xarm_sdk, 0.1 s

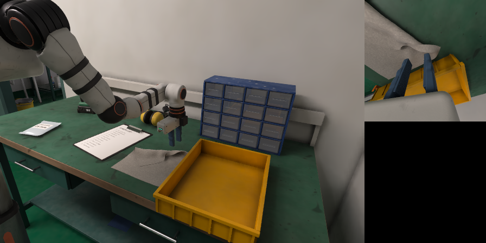R 457 -340 905, 8 -3 -100, 98 -17 8, 36. Camera -260 -701 1329, 83 40 -39, 45 -89 4
arm.set_servo_cartesian([456.7, -339.9, 904.8, 175.2, 0.6, 80.1])
arm.set_gripper_position(316)

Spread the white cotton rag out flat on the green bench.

arm.set_servo_cartesian([425.9, -310.5, 907.3, 176.8, 0.4, 86.6])
arm.set_gripper_position(396)
